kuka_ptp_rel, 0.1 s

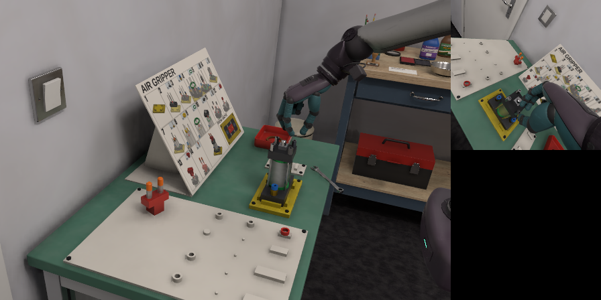R joints -11 4 -34 113 42 44 -72, 468 -63 175, 0 0 -100, 92 40 -1, 14, tips 15 32 124, 24 61 125, 6 62 125, -10 40 66, -21 39 60. Torso joints 634. Base. Camera 344 881 588, 27 -85 -46, -94 -33 6

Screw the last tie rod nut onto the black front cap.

PTP_REL {A1 2.15, A2 2.64, A3 0.63, A4 -2.80, A5 1.02, A6 6.40, A7 -7.56}
GRIP(14.5)
